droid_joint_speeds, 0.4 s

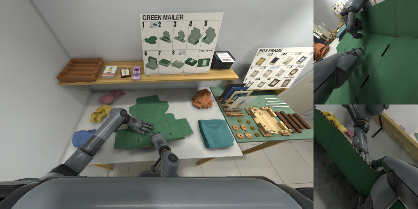R joints -33 12 -44 102 -71 -19 57, 353 7 34, 43 6 -90, 80 44 41, 21, tips 17 19 108, 26 70 109, 6 44 75, -13 40 67. L joints 6 28 -26 95 67 -74 -74, 430 128 -8, 0 -7 -100, 9 99 -7, 28, tips 58 -103 74, 33 -143 96, 6 -153 101, -22 -142 100. Torso joints 768. Base. Head 0 53. Camera 120 -1 715, 60 0 -80, 0 -100 0

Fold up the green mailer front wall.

[-0.07, 0.18, -0.19, 0.41, 0.37, -0.31, -0.36, 0.94, 0.000, 0.002, 0.000, 0.000, 0.000, 0.000, 0.000, 0.000, 0.000, 0.000, 0.000, 0.000, -0.01, 0.01, -0.01, 0.03, -0.01, 0.00, 0.02, 0.84, 0.000, 0.000, 0.000, 0.000, 0.003, 0.000, 0.000, 0.003, 0.003, 0.000, 0.000, 0.000, 0.000, 0.000, 0.000, 0.002, 0.00, 0.00]
